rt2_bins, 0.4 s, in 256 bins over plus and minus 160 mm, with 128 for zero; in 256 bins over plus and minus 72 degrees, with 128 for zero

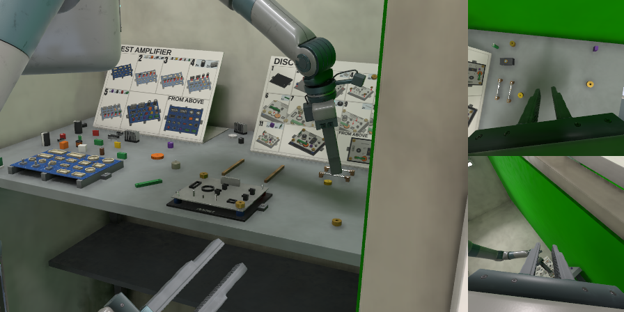R 221 -215 169, 81 36 46, 58 -43 -69, 30. L 651 267 89, 26 -1 -97, -44 -89 -11, 29. Base. Camera 23 -802 512, 32 89 -31, 94 -33 1

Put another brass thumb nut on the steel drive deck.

0 128 128 128 128 128 128 195 211 135 129 119 117 148 198 128 128 128
